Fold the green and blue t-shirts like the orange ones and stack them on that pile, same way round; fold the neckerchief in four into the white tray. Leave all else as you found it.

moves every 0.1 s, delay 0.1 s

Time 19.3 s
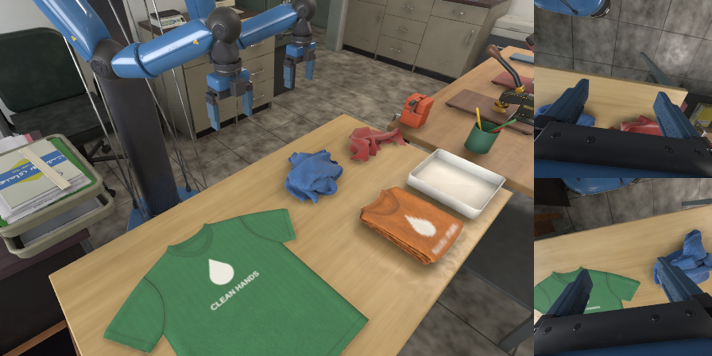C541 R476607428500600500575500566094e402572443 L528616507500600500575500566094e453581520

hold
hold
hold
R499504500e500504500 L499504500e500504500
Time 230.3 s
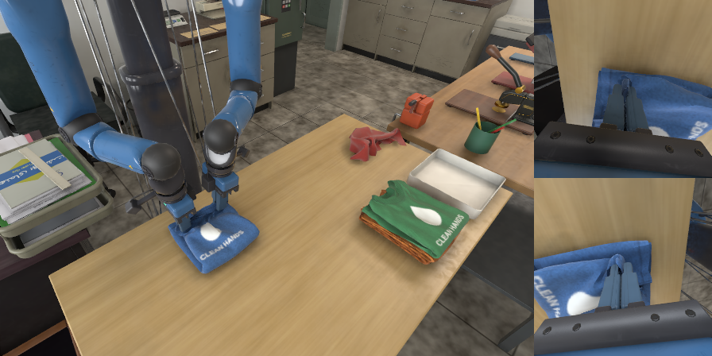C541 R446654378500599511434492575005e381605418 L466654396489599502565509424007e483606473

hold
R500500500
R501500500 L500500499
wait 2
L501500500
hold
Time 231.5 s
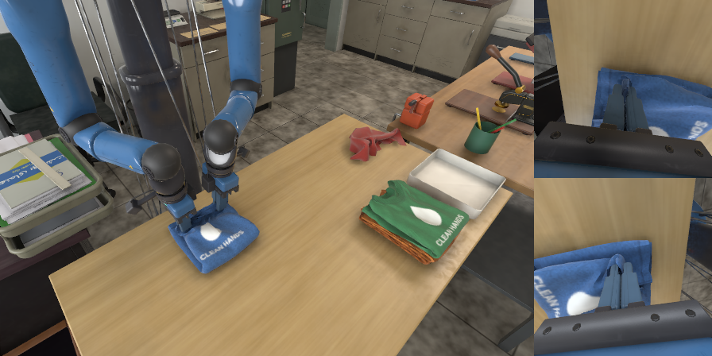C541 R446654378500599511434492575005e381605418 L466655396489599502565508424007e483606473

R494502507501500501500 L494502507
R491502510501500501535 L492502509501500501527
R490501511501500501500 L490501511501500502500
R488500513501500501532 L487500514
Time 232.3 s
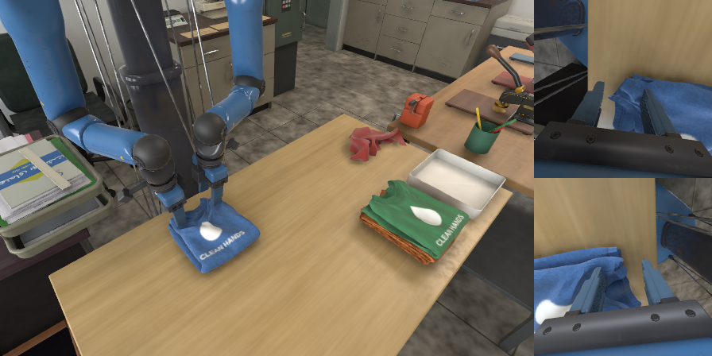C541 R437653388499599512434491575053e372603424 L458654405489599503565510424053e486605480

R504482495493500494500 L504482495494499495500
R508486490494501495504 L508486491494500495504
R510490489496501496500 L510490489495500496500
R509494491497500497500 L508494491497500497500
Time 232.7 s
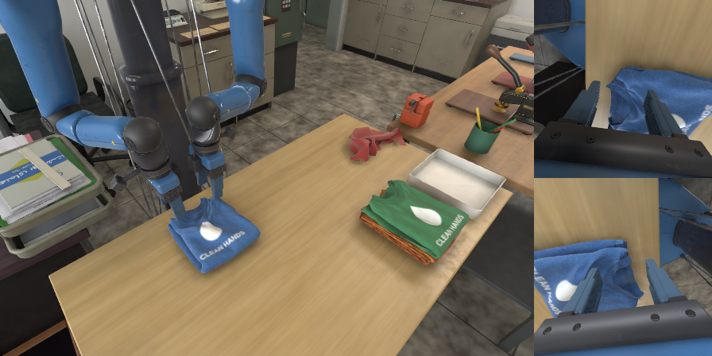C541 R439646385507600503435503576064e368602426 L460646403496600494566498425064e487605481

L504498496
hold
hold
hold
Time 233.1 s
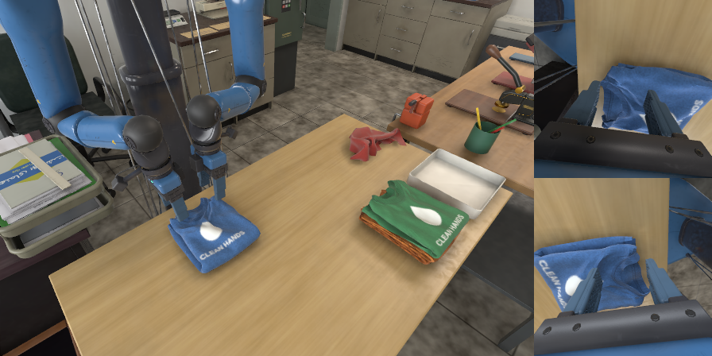C541 R441645383509600501435506575064e369602425 L462645401498600492566495425064e487605480

hold
R499507499500500500504 L500507499499500500504
R498515498499500499512 L499515499498500499512
R498520499498501498500 L499520500498500498500
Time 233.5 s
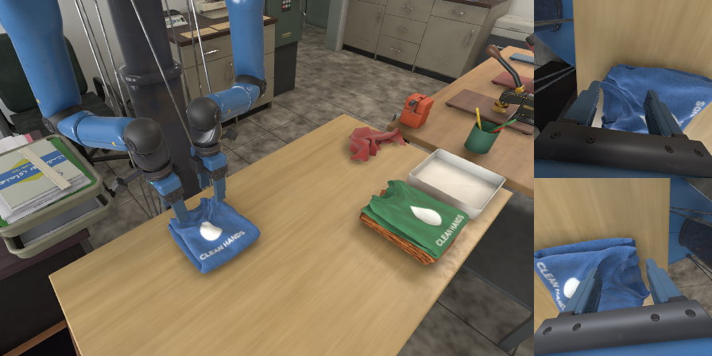C541 R441647383510600501435506575064e369602425 L462648401498600491566494425064e487605480

R498521499 L499521500
R499520500499500499500 L499520500499499499500
R500518500 L500518499
R500515500 L500514499
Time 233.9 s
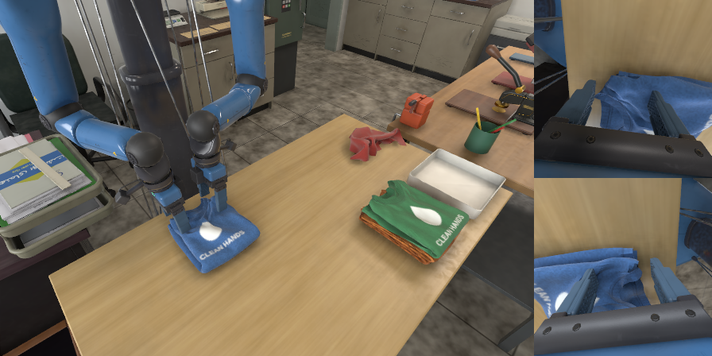C541 R440656383511599499435509576076e367601427 L461657401501599489566492425076e488605482

R500511500 L500511500
R500508500 L500508501
R500505500 L500505500
R500504500 L500505500
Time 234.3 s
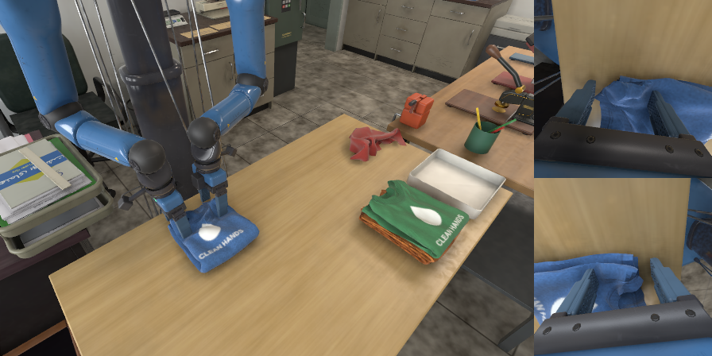C541 R440660383512599498435509576076e366601427 L461660401501599489566491426076e488604482

hold
hold
R499504500500500500491 L500505501500500500490
R499504501500500500481 L499505502500500500490
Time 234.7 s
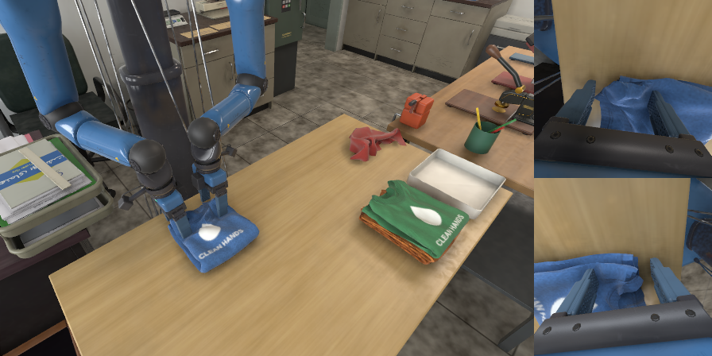C541 R440660383511599498435509576076e367601427 L461661401501599489566491425076e488604482

R498505502 L499505502500501500490
R498505502501500500472 L498505503
R499504501 L499505502500500500490
R497504503501500501490 L499505502501500500490
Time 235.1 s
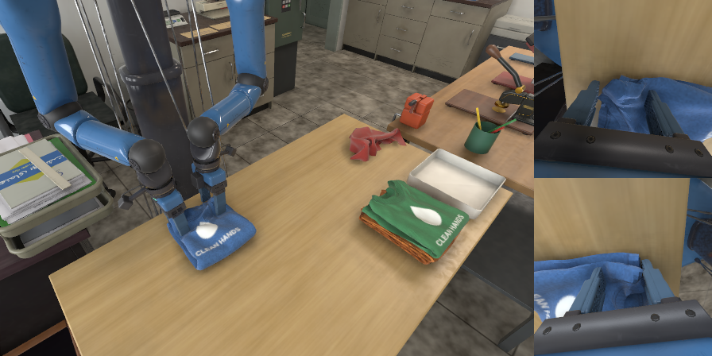C541 R440660383512599497435510576048e366601427 L461661401501599488566491425066e488604483

R496504503501500501490 L498505503501500500490
R496505503501500501490 L498505503501500501490
R496505503501500501490 L498505504501500501490
R496505503502500501490 L498505504502500501490
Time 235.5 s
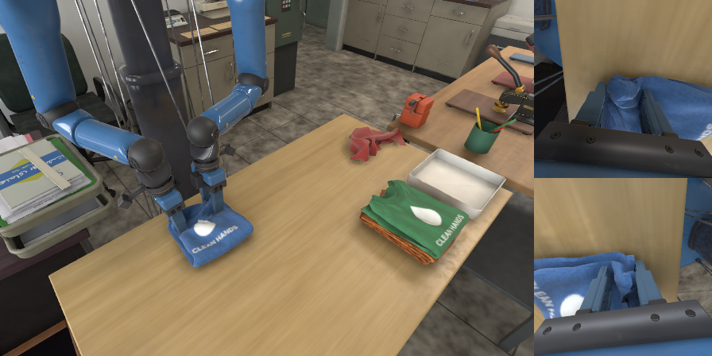C541 R440660383513599497435511576031e365600428 L460661401501599488566490425047e489604483

R496505503502500502490 L498505504502500501490
R496505503502500502490 L498505504502500501490
R496506503501500502490 L498505505502500501490
R496506504501500501490 L498506505502500501490
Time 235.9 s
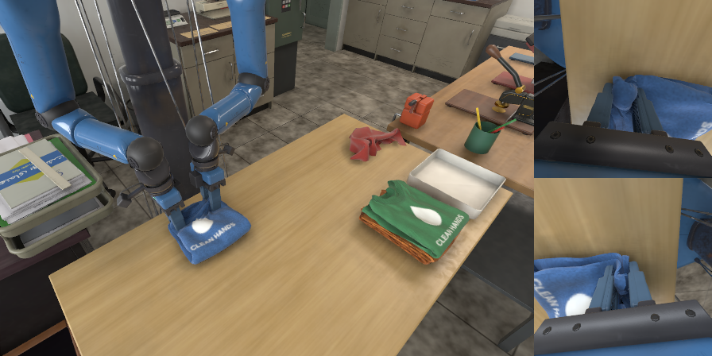C541 R439660384513599497435511576017e364600428 L460660402501599487566490425030e489604483

R495506504502500501491 L498506504502500501490
R495507503502500502493 L499506504502500501490
R496507503501500502494 L499506504502500501490
R496507502501500502494 L499506504502500500492
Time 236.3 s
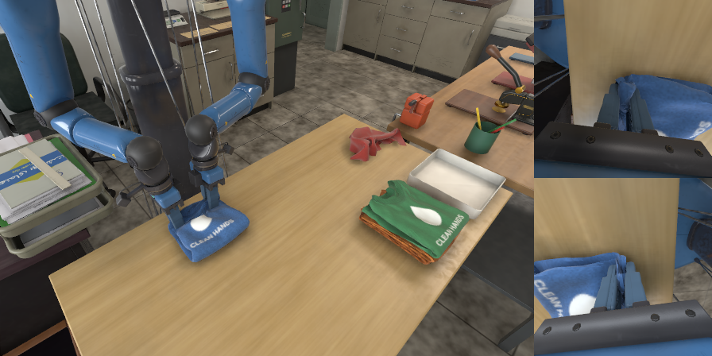C541 R439660385513599497435511575011e363600428 L459660403501599487566490426016e489604484

R497507502502500502494 L500506503502501500492
L500506503502501501494
L500506503502500501494
L500506502502500501494
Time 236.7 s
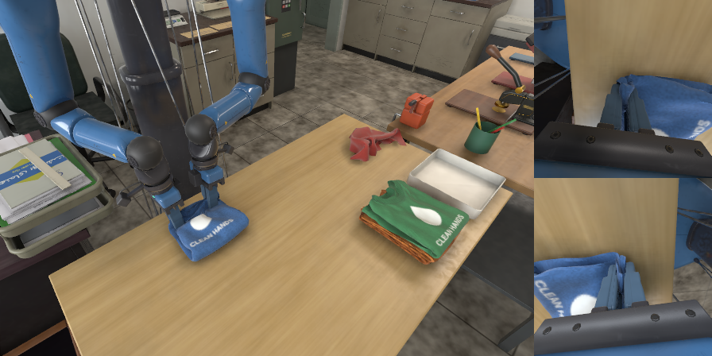C541 R439660385513599497435510575011e363600428 L459660403501599487566490425011e489604484

hold
hold
R498497500500500500500 L502497501500500499500
R500487498498500498500 L504487499498499497500
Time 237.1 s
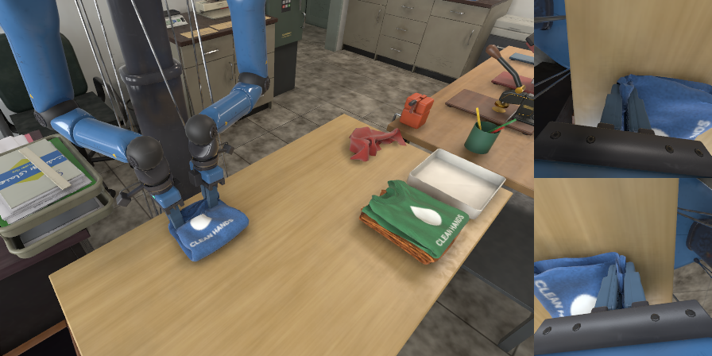C541 R439660385513599497435510575010e363600428 L459660403501599487566490425011e489604484

R504476494495501496500 L506476494496499496500
R507469492494501495500 L508468492495499494500
R509468490493500495500 L509468491494499494500
R509471489493500495500 L509471490494500494500
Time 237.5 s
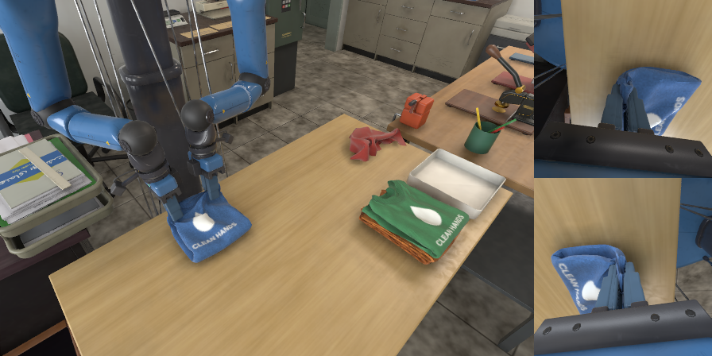C541 R441649382519598490437520575010e361599429 L462649400508598481566480427010e490604483

R508477491495501495500 L508477491495500495500
R506484493496501496500 L506484494496499496500
R503492496 L503492497
hold
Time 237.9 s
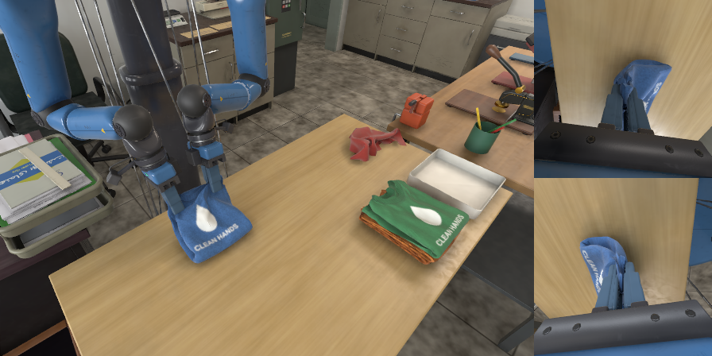C541 R444639379525595483439529574010e362599428 L465640397514596474565471429010e489605482

L500500500
R499500500
hold
R500500500
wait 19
R504489495498500498500 L505489496498500498500
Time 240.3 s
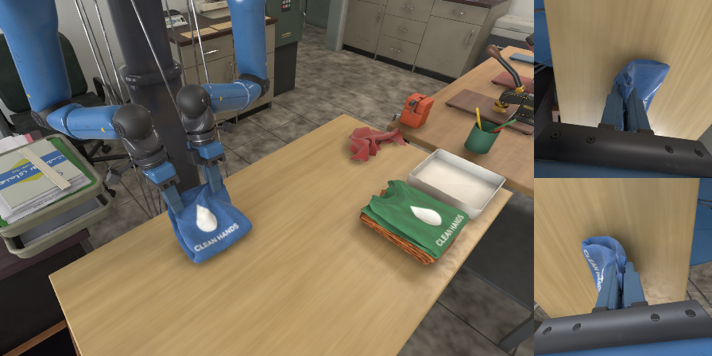C541 R444639379525595483439529574010e362599428 L465639397514596474565471429010e489605482

R509477489496500497500 L509477490496500496500
R514469484494501496500 L514469484494500495500
R517466480493501494500 L518466480493499494500
R520466477493500494500 L521466477494499494500
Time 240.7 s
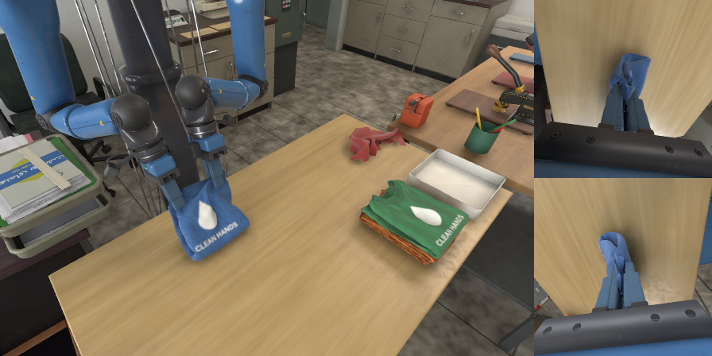C541 R448629373529593476441537572010e368602425 L469629391519593468563463431010e487605477

R522468475494500495500 L522468475494499494500
R524470472494501495500 L524469473494499494500
R526471470494501495500 L526472472494499495500
R526475470495501495500 L527476470494499495500
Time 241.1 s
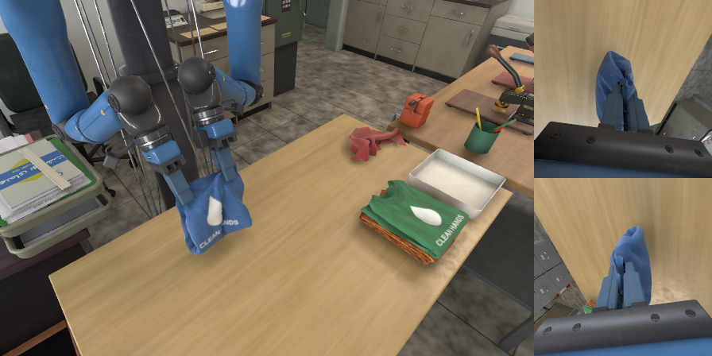C541 R457616363536588469444547569010e378605420 L478616381526588461561454435010e483606470

R526480470495501495500 L527479469495500495500
R526484470495501497500 L527483469496501496500
R526486469497502498500 L526486469497502497500
R525487469498503498500 L526488469497502498500
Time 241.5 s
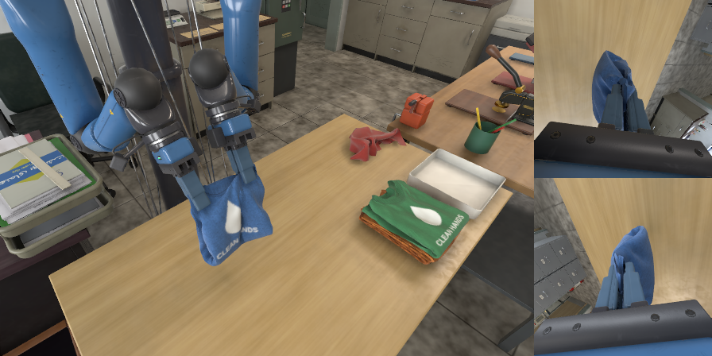C541 R469607350540583463448555566010e393606410 L490607368531584455558446439010e481605458

R525488469497503498500 L526489468497502498500
R525489469497503498500 L526489468498502498500
R525489469498503498500 L526489468498502498500
R525489468497503498500 L526490466497503498500
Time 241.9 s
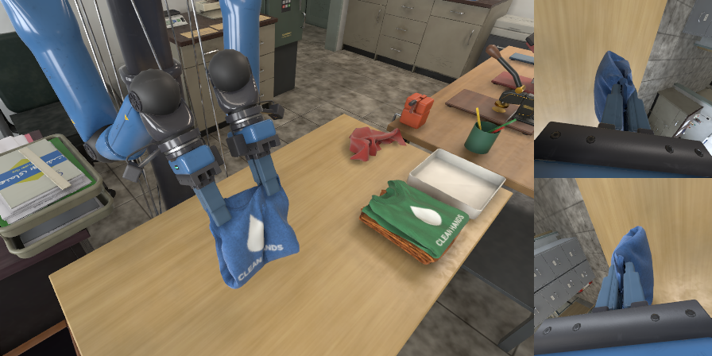C541 R480602336541581459452558566010e407604399 L502602353531582452554443438010e483603445

R525490467497503498500 L526491465497503498500
R525492467498503498500 L526491465497502498500
R525492467497503498500 L526492465497502498500
R525492466497503499500 L527493464498503498500
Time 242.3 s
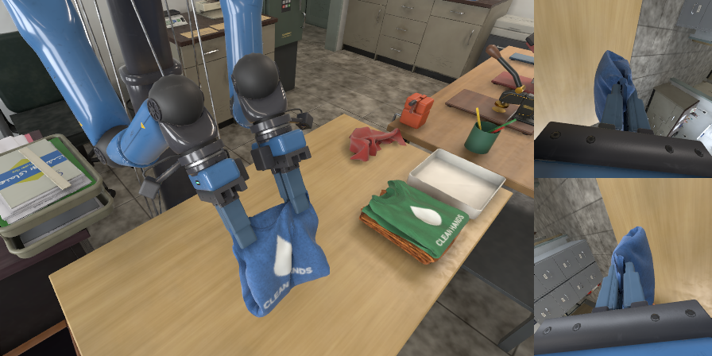C541 R491598321541579455457561567010e418599389 L513598338531579448551439439010e487599433

R525493466498503498500 L527493463498503498500
R525495465497503498500 L527494463497502499500
R525496465497503498500 L527496463497502499500
R524496467498503498500 L526497464497502498500
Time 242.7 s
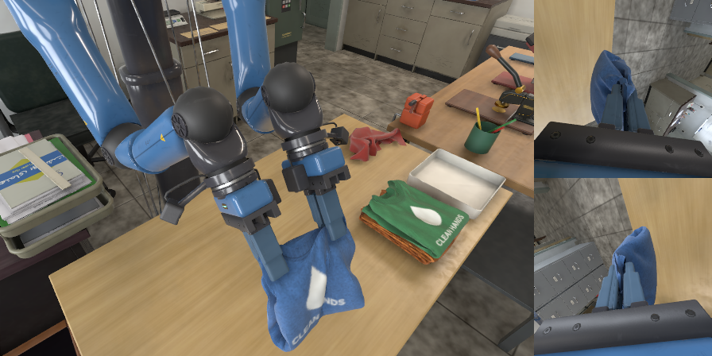C541 R503595306540577450461564566009e428592379 L526595322531577444547437438010e493592421

R522497470498502498500 L523498467498502498500
R517498476498502499500 L518498473498502499500
R512499483498502499500 L513499481498502499500
R506500492 L506500490
